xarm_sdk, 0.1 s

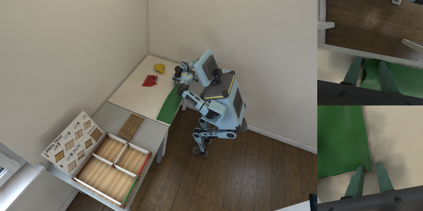R 558 -135 818, 0 0 -100, 100 4 0, 25. L 422 -132 814, 0 8 -100, -4 100 8, 34. Base. Camera 125 1305 2191, 26 -59 -77, -89 -45 4
right.set_servo_cartesian([557.9, -135.5, 817.9, -179.8, 0.0, 92.3])
right.set_gripper_position(197)
left.set_servo_cartesian([421.9, -131.9, 814.1, 175.6, 0.0, -177.9])
left.set_gripper_position(264)
base.move(0.0, 0.0, 0.0)

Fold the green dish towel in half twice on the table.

right.set_servo_cartesian([558.2, -135.6, 818.2, -179.9, -0.1, 92.2])
left.set_servo_cartesian([422.0, -130.5, 812.0, 175.5, -0.1, -177.9])
left.set_gripper_position(263)
base.move(0.1, -0.2, 0.0)
